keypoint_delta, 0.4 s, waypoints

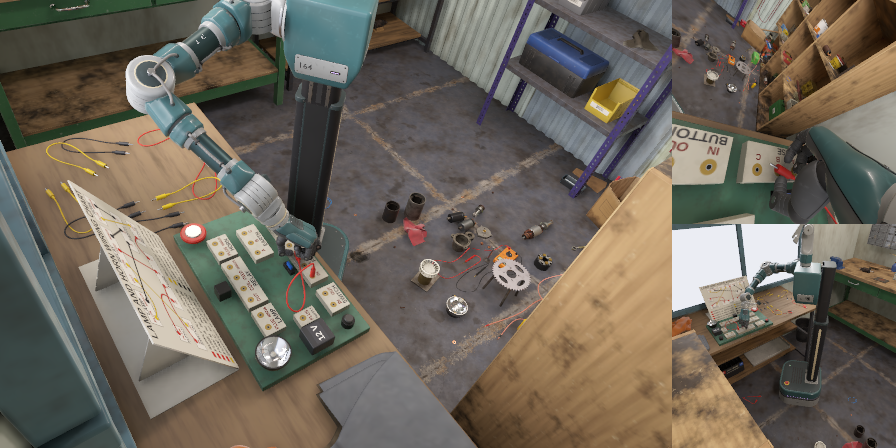R 39 969 752, 2 98 -17, 99 0 12, 11, tips 18 28 107, 17 65 108, 6 43 74, -10 40 66, -21 39 59. Base. Camera 1791, 10 74 67, 99 -14 0

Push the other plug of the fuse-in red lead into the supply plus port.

R500502500495500499504500500t500499500i500500500m500500500r500500500l500500500
